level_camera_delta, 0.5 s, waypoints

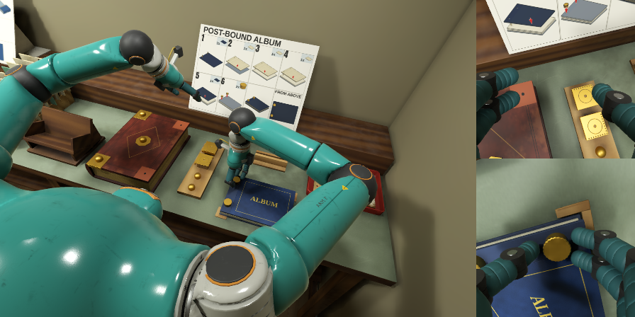R 41 632 513, 0 100 0, 50 0 86, 28, tips 0 -23 145, 12 22 146, -12 22 146. L -127 433 684, 34 79 51, 83 0 -56, 66, tips 0 42 145, 12 -41 147, -12 -41 146. Base. Camera 676, 5 72 69, 100 -7 0

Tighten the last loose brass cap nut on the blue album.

R501500500500375501486t500507500i500495500m500492500 L500500500500500500501t500500500i500500500m500500500 B500500500
